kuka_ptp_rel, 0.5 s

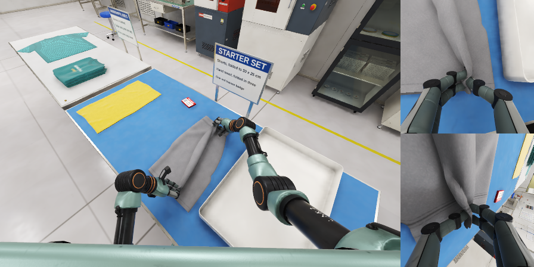R joints 33 -5 52 30 -48 -62, 723 -89 44, 60 45 -67, 38 57 73, 0, tips 0 -7 142, 12 11 146, -12 10 146. L joints -21 -6 126 24 -95 52, 340 109 50, 17 -48 -86, -67 -70 26, 0, tips 0 5 142, 12 -7 145, -12 -9 145. Torso joints 759. Base. Head 1 51. Camera 129 2 714, 62 1 -78, 2 -100 0

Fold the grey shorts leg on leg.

R: PTP_REL {A1 0.34, A2 0.46, A3 -1.27, A4 1.36, A5 0.07, A6 -0.62}
L: PTP_REL {A1 -2.00, A2 -1.47, A3 -2.48, A4 -0.09, A5 3.52, A6 -2.80}
